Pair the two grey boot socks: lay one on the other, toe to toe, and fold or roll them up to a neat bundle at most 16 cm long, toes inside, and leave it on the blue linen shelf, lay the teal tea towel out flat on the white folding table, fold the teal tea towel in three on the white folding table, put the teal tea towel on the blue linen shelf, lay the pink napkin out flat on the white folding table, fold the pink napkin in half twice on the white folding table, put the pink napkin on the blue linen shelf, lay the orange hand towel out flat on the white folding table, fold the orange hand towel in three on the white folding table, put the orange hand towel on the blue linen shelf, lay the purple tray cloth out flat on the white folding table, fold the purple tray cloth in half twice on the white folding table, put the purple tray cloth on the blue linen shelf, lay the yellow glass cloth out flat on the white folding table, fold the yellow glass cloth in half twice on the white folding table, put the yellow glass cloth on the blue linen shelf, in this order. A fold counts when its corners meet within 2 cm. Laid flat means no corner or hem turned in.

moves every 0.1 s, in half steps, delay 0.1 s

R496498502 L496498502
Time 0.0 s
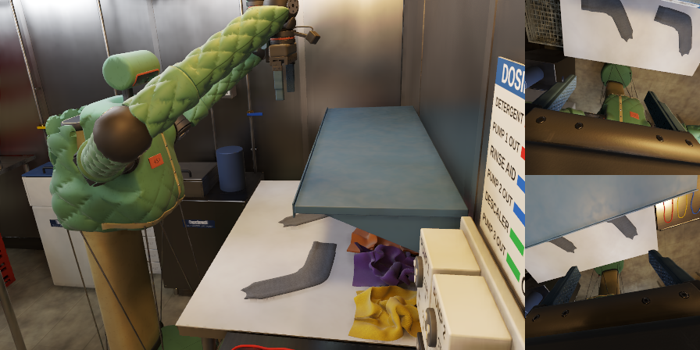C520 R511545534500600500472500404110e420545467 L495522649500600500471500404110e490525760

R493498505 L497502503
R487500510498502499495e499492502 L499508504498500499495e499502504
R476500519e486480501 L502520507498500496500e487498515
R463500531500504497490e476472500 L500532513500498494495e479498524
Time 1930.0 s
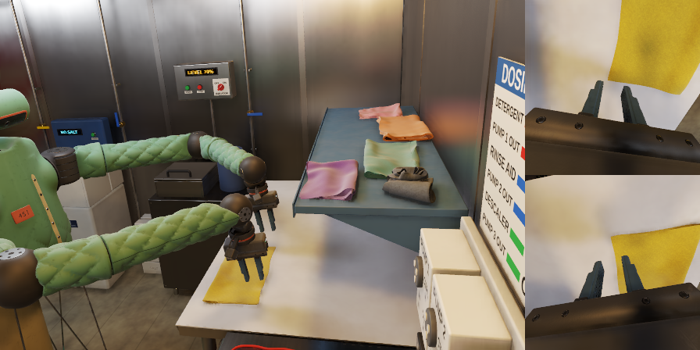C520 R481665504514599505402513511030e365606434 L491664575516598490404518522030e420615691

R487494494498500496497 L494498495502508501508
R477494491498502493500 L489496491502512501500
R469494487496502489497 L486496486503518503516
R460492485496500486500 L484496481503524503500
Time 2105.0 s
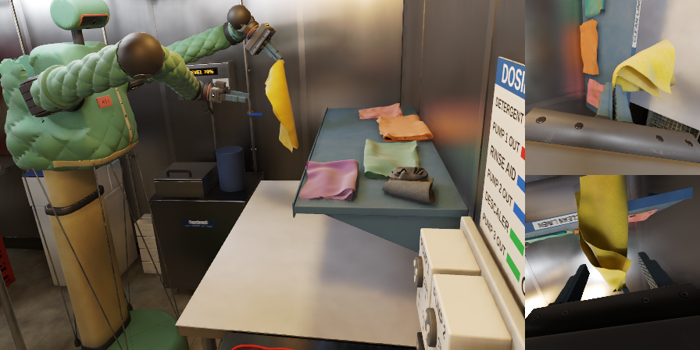C520 R481565650597520488512502599079e415509540 L513532648563571468437571532003e461507789

R496498502503500497500e502456525
R495500503e504474520
R496498502501500498500e502488513
hold
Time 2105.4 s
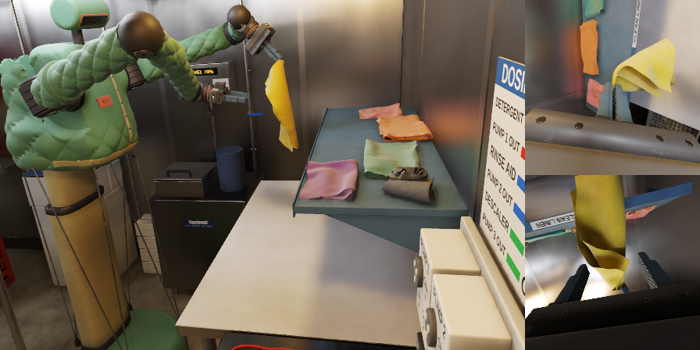C520 R481565651598518488512500599079e415498547 L513532647563571468437571532003e461507789

hold
hold
hold
hold
hold
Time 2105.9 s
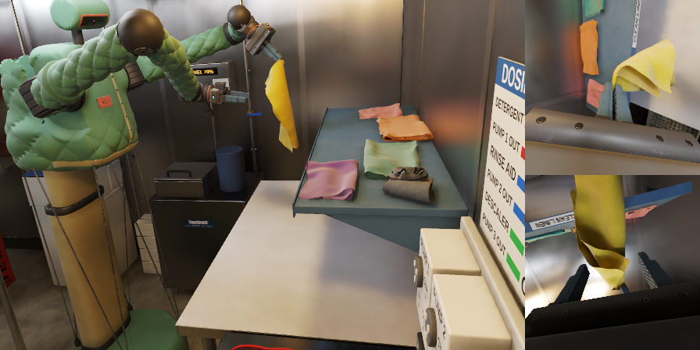C520 R481565651598517488512500599079e415497547 L513532647563571468437571532003e461507789

R496498499
R495498496
hold
hold
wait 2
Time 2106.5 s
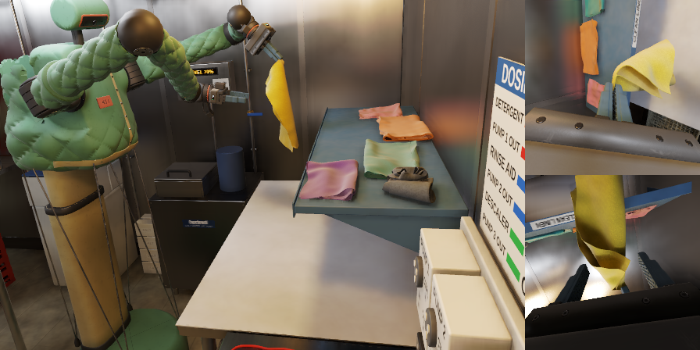C520 R480565651598517488512500599079e415497547 L513532647563571468437571532003e461507789

hold
hold
L496496499500498503500
L494496498502496504500
L494496498502494504500
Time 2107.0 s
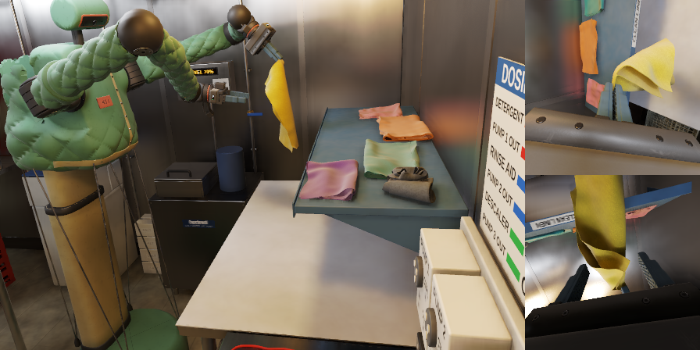C520 R480565651598517488512500599079e415497547 L513532648562572468436570531003e461507789

L497496497503492505500
L497496497505492507500
L495496496503490508500
L495494496503488508500
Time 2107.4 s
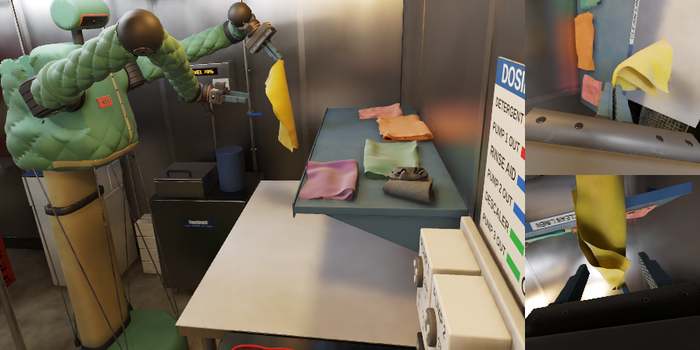C520 R480565651598517488512500599079e415497547 L513532647560575474431566529003e462506786

L497494497505488510500
L497496497505486512500e510488467
L497496497504484514500
L495496496504484514500
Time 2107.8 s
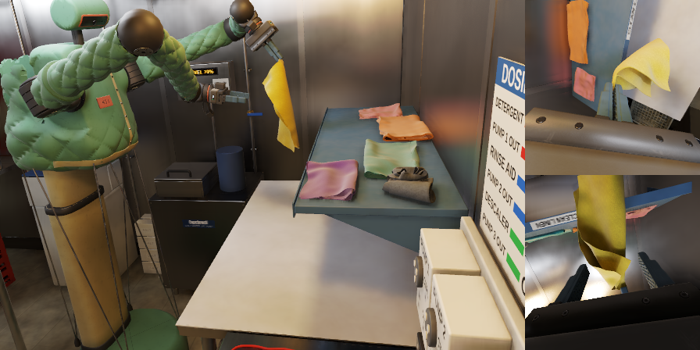C520 R481565651598517488512500599079e415497547 L513532647556581482423559524003e463503782

L497496497504484514500
L498494496504484514500
L498494496504484514500
L497496497503482515500
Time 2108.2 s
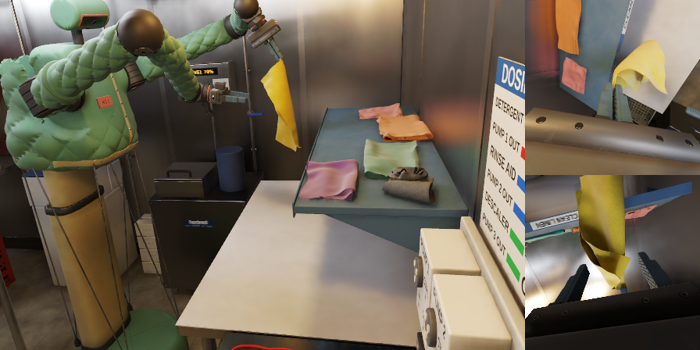C520 R481565651598517488512500599079e415497547 L514532647549587490415550515003e464500776

L497494497503482515500
L495494496503484515500
L497494495501484517500
L497496495500484516500
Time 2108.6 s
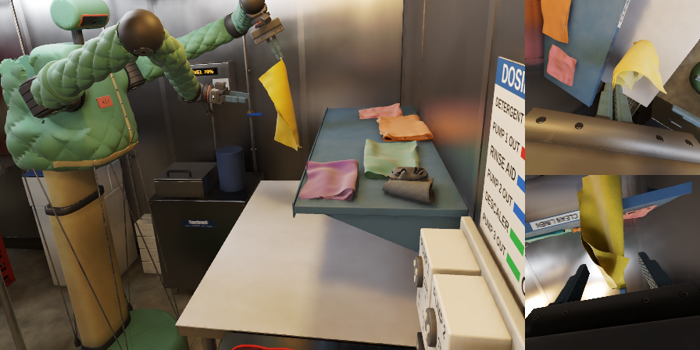C520 R481565651598517488512500599079e415497547 L514531646539592498408539505003e466499770

L497496495501484514500
L497496497501484514500e509502471
L497496497498484514500
L495496496500486513500
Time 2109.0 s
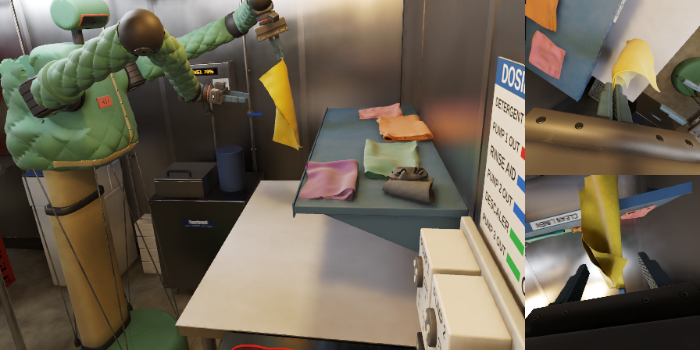C520 R481565651598517488512500599079e415497547 L514531646528596502404528493003e467498766

L495496496498488512500
L497496497499488510500
L498496499499488510500
L497496497498490509500
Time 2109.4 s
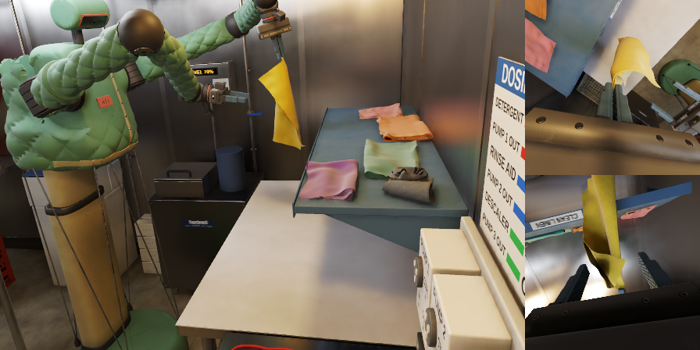C520 R480565651598517488512500599079e415497547 L514531646519598503403520484003e468499764

L497496497498492506500
L497496497499494504500
L495496496499496504500
L494496498
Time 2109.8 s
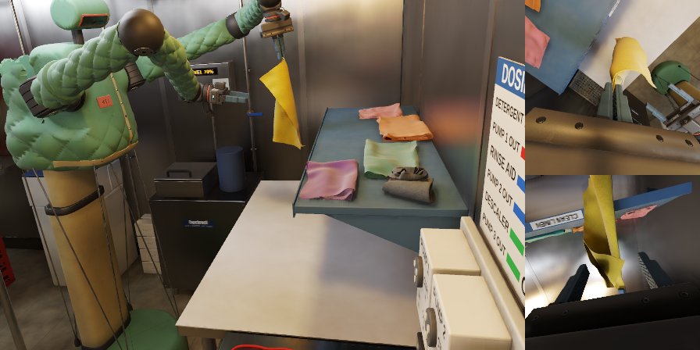C520 R481565651598517488512500599079e415497547 L515531645514599503404515478003e468499763

hold
hold
hold
hold
L497496497
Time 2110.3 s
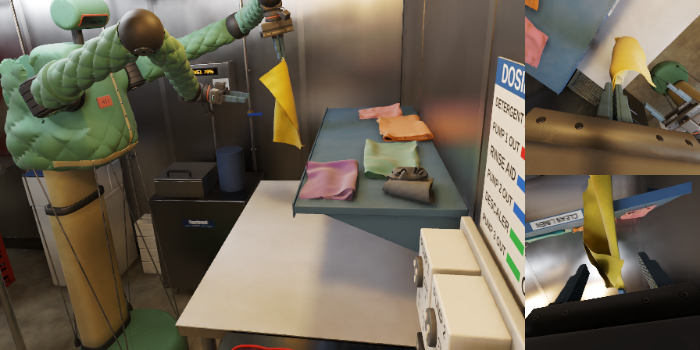C520 R480565651598517488512500599079e415497547 L514531645514599503404514478003e468500763

L497496495
hold
hold
L494496498
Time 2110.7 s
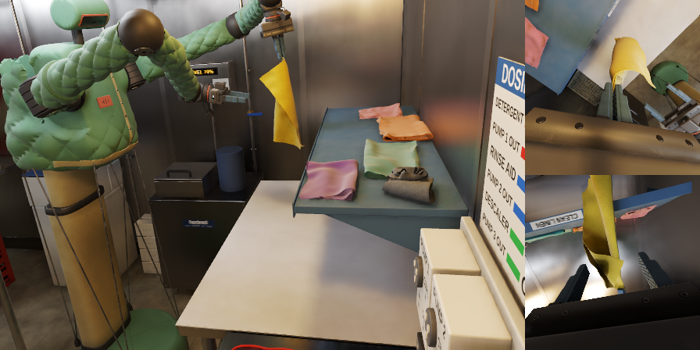C520 R481565651598517488512500599079e415497547 L515531645514599503404514478003e468500762

hold
hold
hold
hold
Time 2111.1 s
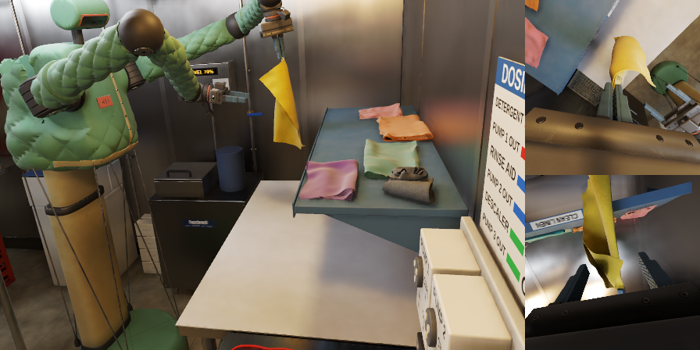C520 R480565651598517488512500599079e415497547 L514531645514599503404514478003e468499762

hold
hold
hold
hold
hold
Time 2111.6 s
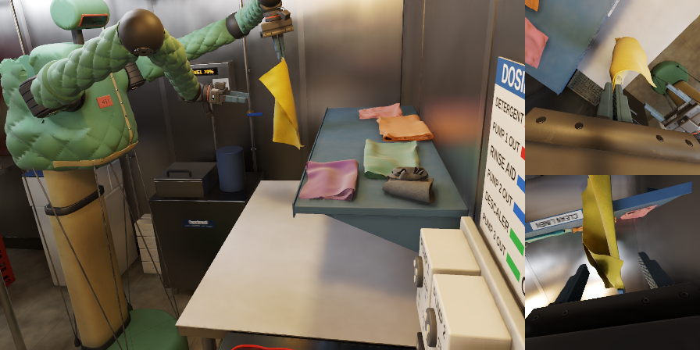C520 R481565651598517488512500599079e415497547 L514531645514599503404514478003e468500762

hold
hold
hold
hold
hold
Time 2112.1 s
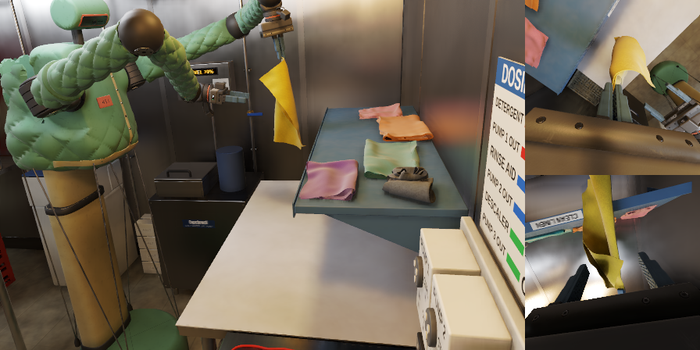C520 R480565651598517488512500599079e415497547 L514531645514599503404514478003e468500762

hold
hold
hold
hold
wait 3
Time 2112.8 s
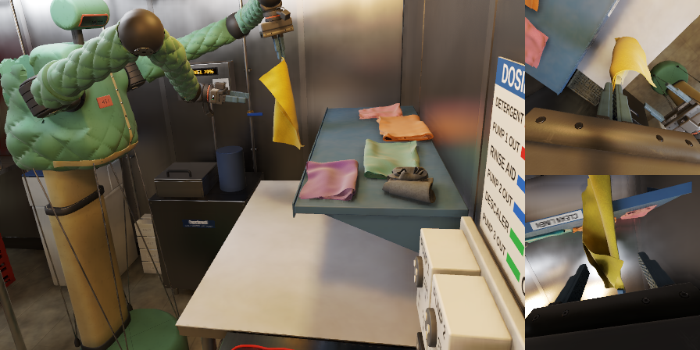C520 R480565651598517488512500599079e415497547 L514531645514599503404514478003e468500762

hold
hold
hold
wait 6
R497498497499500502500
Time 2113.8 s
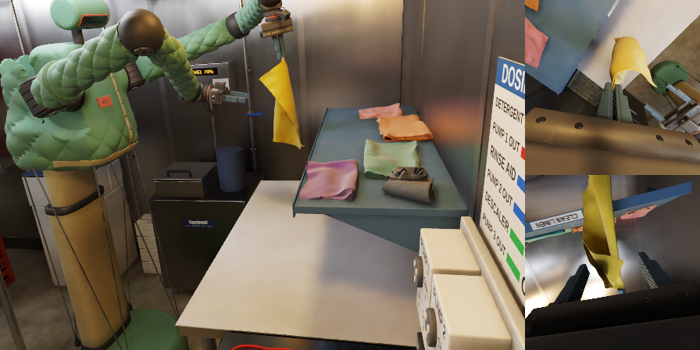C520 R480565651598517488512500599079e415497547 L514531645514599503404514478003e468500762

R497498495 L497496497
R497498492499500504500 L498496496501502498500
R497498492499500504500 L498496496
R496498489498500506500 L497494497500502497500
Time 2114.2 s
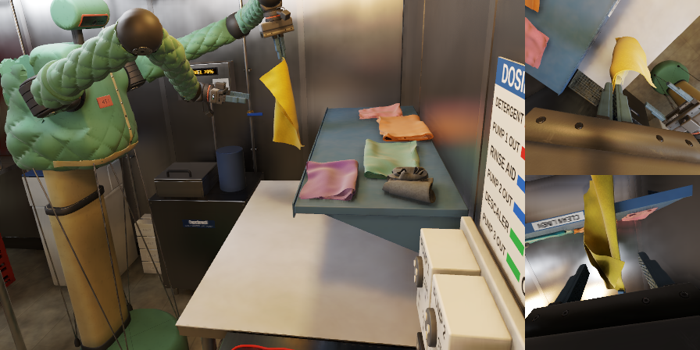C520 R481565650597520488512501599079e414496547 L515531645514599503403515478003e468499762

R496500489496500507500e491494489 L498494499501504496500
R496498489498500509503 L498494499501504496500
R496500486497500510500 L500494497501504496500
R496502483494500510500 L503494497501504496500
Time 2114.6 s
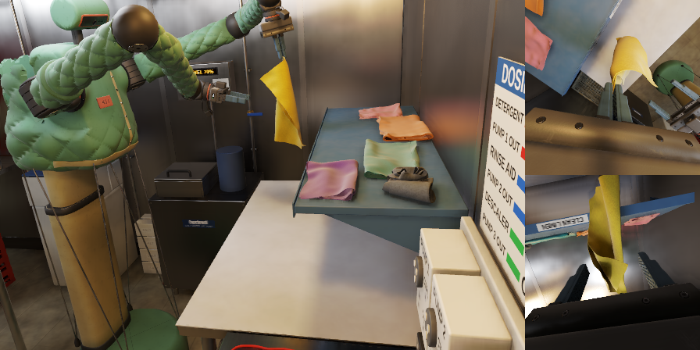C520 R481566648596525488512504599082e412494545 L515530645517599503403517481003e468499762

R494502482492498512495 L501494496501506496500
R494500482492498512500 L500492497501506496500
R493500481491498511500e483488486 L500492497500506494500
R493500481488496511500 L500492497501506493500e502500488
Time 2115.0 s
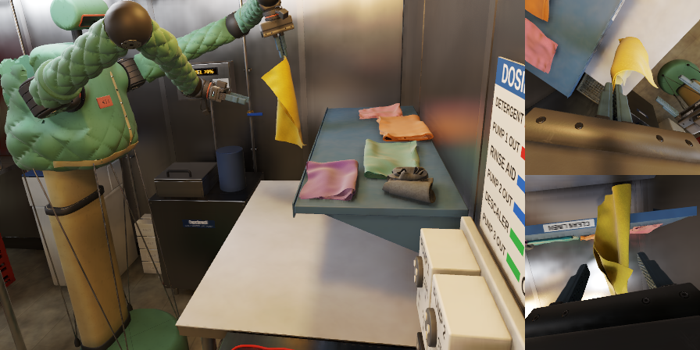C520 R480567644594532487510511599077e409492542 L516529644520598503403520485003e468499762

R494500479488496511500 L501492498501506493500
R495500478487496512500 L501492498501508493500
R497504476485494511500 L501492498501508493500
R498502477484494510497e485484490 L503492497501508493500
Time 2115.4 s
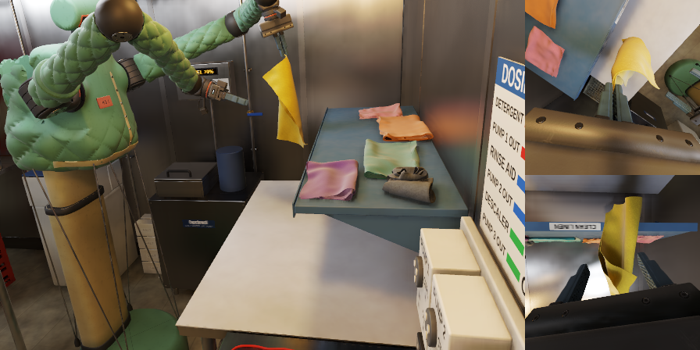C520 R480567640591539487505521598077e405487540 L517529644525597502404525490003e467498763

R498502475482492511500 L504490495501508493500
R497504476482492509506 L503490497501508493500
R495504475481490507500e484486491 L503492497501508493500
R495504475481488507500 L503494497501508493500
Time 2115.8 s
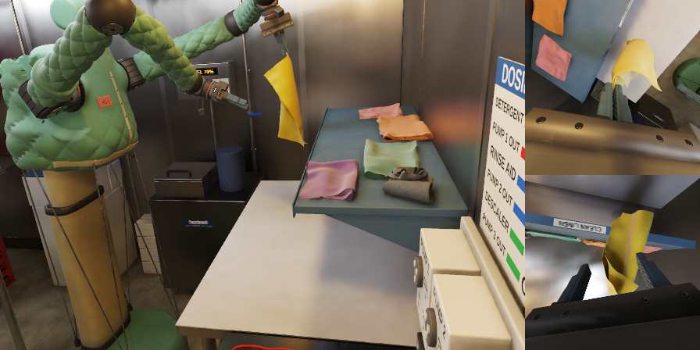C520 R480569635589543487498534594073e400482538 L519527644530595501405530496003e467497763

R496504473481488507500 L501492498499508492500
R495504472481488507500 L501490498499508492500
R495504472482486506503e481488489 L501490498499508492500
R496502471480484504500 L504490498499508492500
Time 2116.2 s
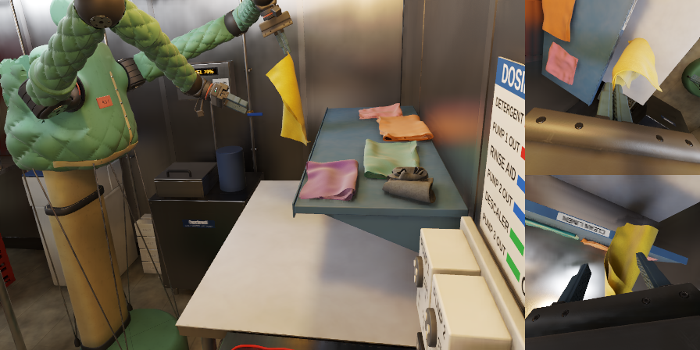C520 R480570629588546488487547587073e395478536 L520526644536593499407536502003e467497764

R495504472480484504500e482514469 L503492500501508493500
R494504474482484506494e481538452 L503494500499508492500
R495504475484482507500e479546448 L503494497499508492500
R494506474485480508493e476548445 L503492497499510492500
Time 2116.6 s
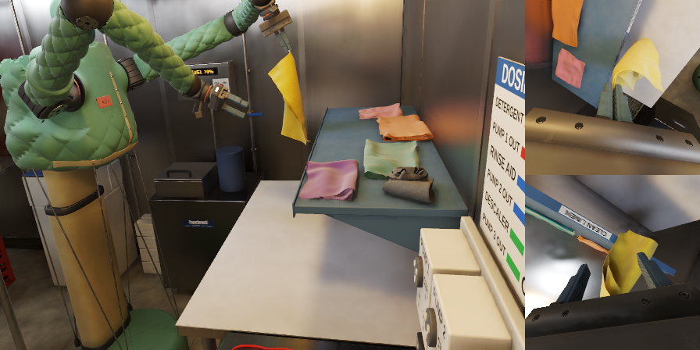C520 R479571623587548493474558577076e390478530 L522525644541591496409542508003e466497766

R493506471485480508500e472544447 L503490497499510492500
R493504468482480509500e469542450 L504490498498510490500
R493508465481478510500e466540453 L506490500498512490500
R494510464480476512496e465534457 L507488501498512487500
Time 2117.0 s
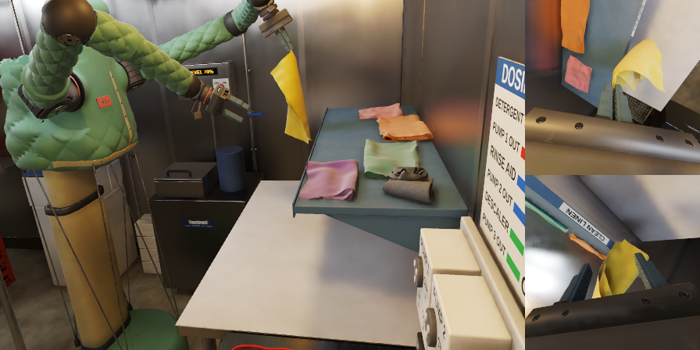C520 R479573617585553499459565564069e382486519 L523524643547588492413547514003e466497768

R494510461477476512500e467538459 L507490501498514487500
R494512458474476512500e465546457 L508490499496516486500
R494514455472476511500e470546461 L508490499496516486500
R492514454472476511497e471532470 L507490501495514485500
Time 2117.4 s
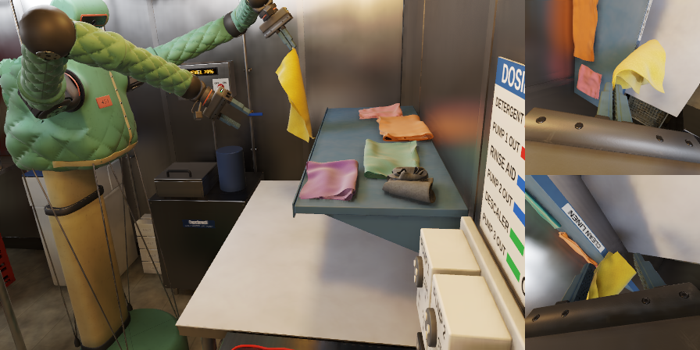C520 R478577608579561504444571543065e373493509 L525523643554583485420556522003e465498772

R491510455474478509507e473518477 L507488501495514485500
R488510458475478508500e477516481 L507492501495514488500
R488510461474480506500 L507488504495514488500
R490512465476484506500e488514490 L507490504495514488500
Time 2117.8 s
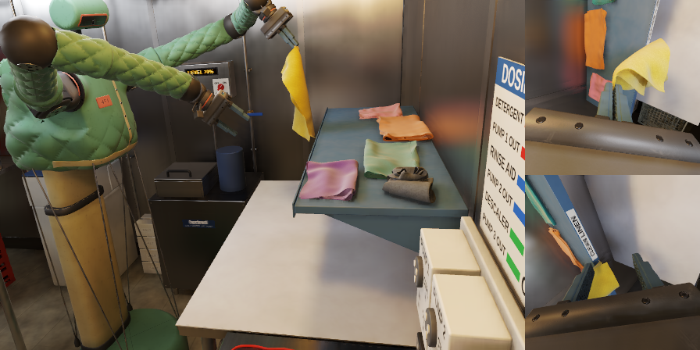C520 R476579597575567504434573518062e365497502 L528521643560577476429564528003e464500776

R492510472480486504500e492534485 L506494502495510490500
R494506476485488503503e493538484 L504496501495508493500
R494502482489492501500 L503494500497506495500
R493504489493496502495 L500498500500504497500
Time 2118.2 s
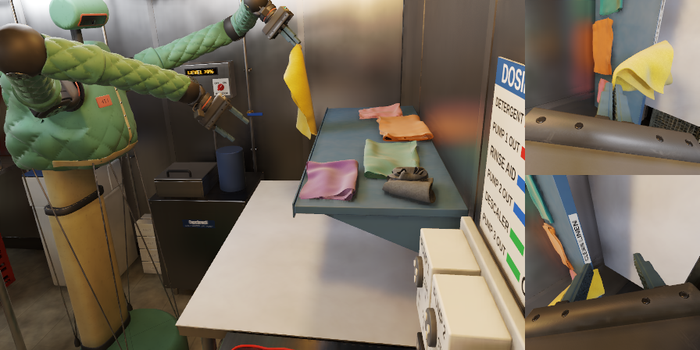C520 R475582591572569502431572501065e360501498 L529520643563572469435570531003e464503780

hold
hold
L496496505
hold
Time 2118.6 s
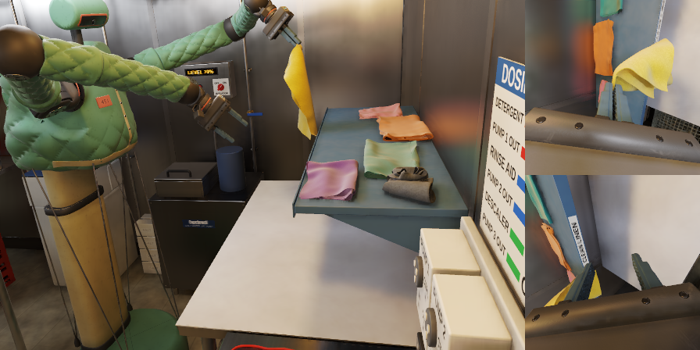C520 R475582590572570502430572498060e359502498 L530520642563571469436570532003e464503781

hold
hold
hold
hold
